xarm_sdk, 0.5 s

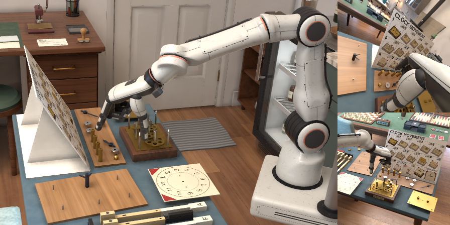R 608 248 106, 5 -3 -100, 100 8 5, 88, tips 21 -7 177, 21 143 178, 9 62 105, -14 57 94, -30 56 85. Base. Camera 71 1614 913, 25 -86 -45, -95 -31 7
arm.set_servo_cartesian([608.3, 247.7, 106.5, 177.1, 2.1, 94.7])
arm.set_gripper_position(552)
arm.move_thumb(21.2, -7.1, 176.8)
arm.move_index(21.4, 143.2, 177.9)
arm.move_middle(9.0, 62.1, 105.5)
arm.move_ring(-13.8, 56.8, 94.1)
arm.move_little(-29.9, 55.6, 84.8)
base.move(0.0, 0.0, 0.0)

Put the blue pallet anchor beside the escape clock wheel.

arm.set_servo_cartesian([589.3, 345.5, 110.5, 176.9, 4.7, 111.9])
arm.set_gripper_position(356)
arm.move_thumb(21.2, 16.0, 176.8)
arm.move_index(21.4, 121.9, 178.2)
arm.move_middle(8.8, 61.9, 105.3)
arm.move_ring(-13.8, 56.6, 93.7)
arm.move_little(-29.5, 55.6, 85.0)
base.move(-0.1, 0.1, 0.0)
